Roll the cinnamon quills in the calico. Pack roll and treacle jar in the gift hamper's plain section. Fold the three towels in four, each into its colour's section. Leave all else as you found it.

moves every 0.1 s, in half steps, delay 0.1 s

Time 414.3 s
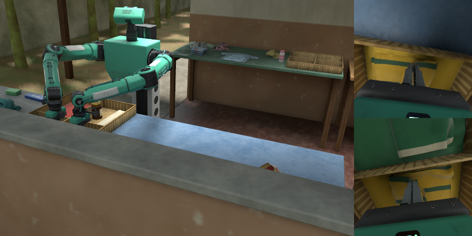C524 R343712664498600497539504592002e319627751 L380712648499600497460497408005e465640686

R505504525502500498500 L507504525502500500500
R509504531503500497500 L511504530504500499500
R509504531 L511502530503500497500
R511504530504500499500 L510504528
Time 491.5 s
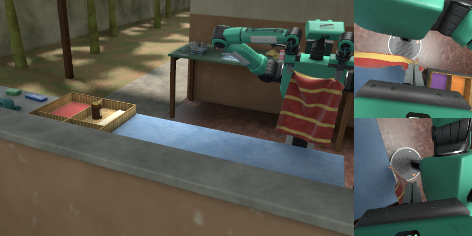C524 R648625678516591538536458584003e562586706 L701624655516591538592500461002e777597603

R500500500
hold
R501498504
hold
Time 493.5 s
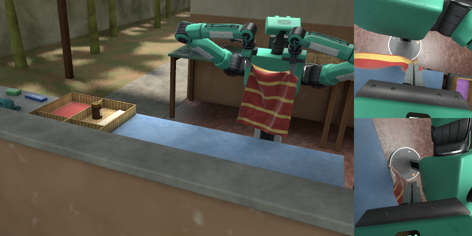C524 R595625706517591538536458583003e507587735 L648624683517591538592500460002e722597632

B498470500
B498481500
hold
hold
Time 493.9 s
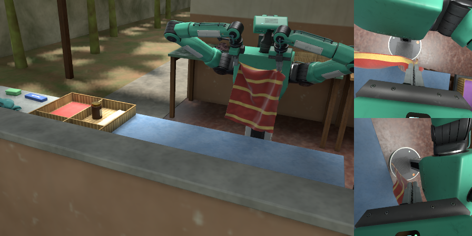C524 R585625711517591539536458583003e499586739 L638625688517591538592500460002e714597637

hold
hold
hold
hold
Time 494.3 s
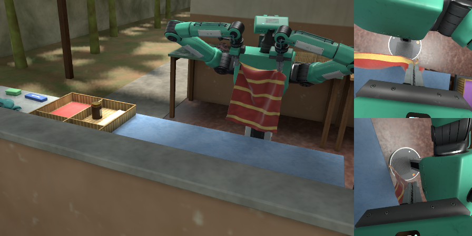C524 R586625711516591539536458583003e499587740 L639625688516591539592500460002e714597637

L502498502
hold
hold
hold
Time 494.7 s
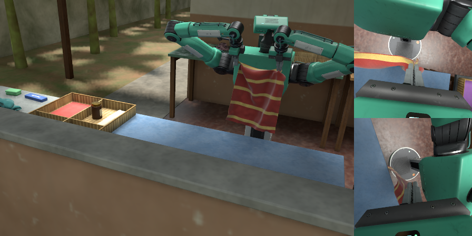C524 R585625711517591539536458583003e499587740 L639624688517591538592500460002e714597637

hold
hold
hold
hold
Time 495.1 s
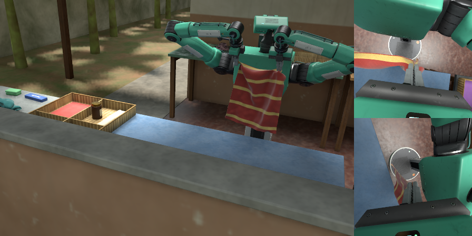C524 R585625711517591539536458583003e499586740 L639624688517591538592500460002e714597637

hold
hold
hold
hold
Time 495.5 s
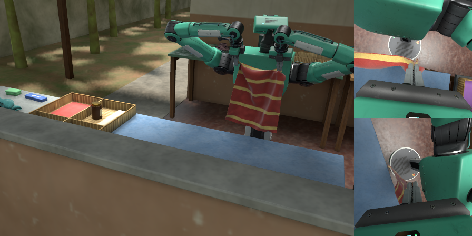C524 R585625711517591539536458583003e499586740 L639624688517591538592500460002e714597637

R502528510 L506528507
R503556516 L508556510
R504566518e487524495 L509568512
R503566514e489522494 L509566512
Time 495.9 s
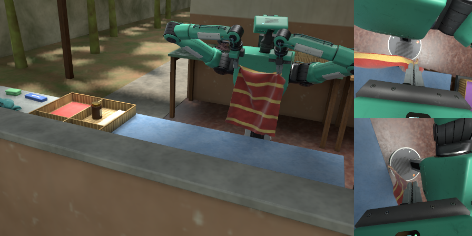C524 R586633713516591539536458583003e497590739 L640633689517591538592500460002e715601635

R502568508e489526488 L508568509
R498570502e490528484 L504570501500500500500
R498572498e490530482 L502570498
R500572500e492530481 L502570498
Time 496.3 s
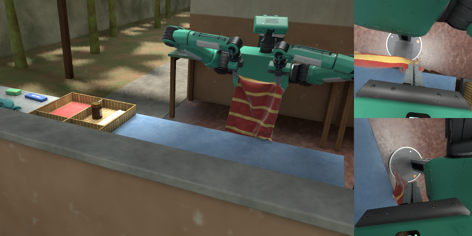C524 R586649714517591539536458583003e495596736 L641648690517591539592500460002e716609632

R500570502e494530481 L502570500500500500500
R500568502500500500500e494530481 L500570502
R500568500e495532478 L498570502
R500568500e495532478 L498570500
